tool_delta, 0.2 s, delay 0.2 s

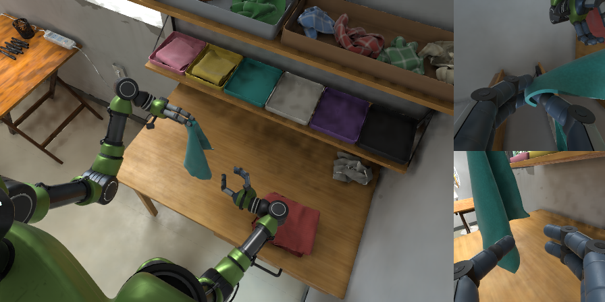R 27 1029 493, -46 11 88, 89 0 46, 34, tips 0 -26 145, 12 25 146, -12 26 146. L -121 821 596, 91 7 -41, 4 96 27, 0, tips 0 7 146, 12 -4 148, -12 -5 146. Base. Camera 2017, 1 86 50, 100 -1 0

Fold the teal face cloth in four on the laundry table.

R491501510503501499499t500500500i500500500m500500500 L503505502508518506500t500482491i500515493m500512494 B500500500
